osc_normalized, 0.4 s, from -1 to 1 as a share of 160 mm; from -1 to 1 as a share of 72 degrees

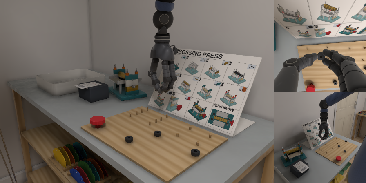R 729 -322 131, 0 0 -100, -4 -100 0, 13, tips 0 -19 176, 15 16 178, -15 17 178. Base. Camera 107 -975 389, 58 76 -29, 79 -61 0

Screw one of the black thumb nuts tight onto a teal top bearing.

[0.161, 0.519, 0.162, 0.001, -0.003, 0.188, 1.00, 0.000, 0.000, 0.000, 0.000, 0.000, 0.000, 0.000, 0.000, 0.000, 0.000, 0.000, 0.000]
